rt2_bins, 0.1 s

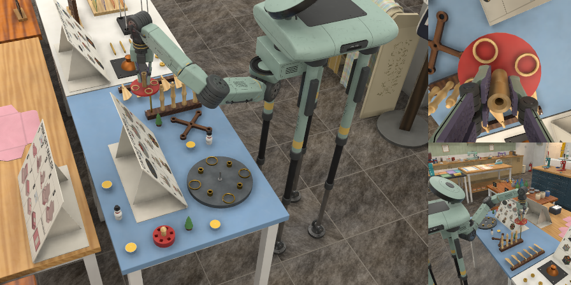R 696 -123 246, 1 0 -100, 93 -37 1, 20. Base. Camera 1065 1433 1430, -29 -66 -70, -93 38 2

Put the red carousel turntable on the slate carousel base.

0 122 140 126 128 128 127 255 128 128 128
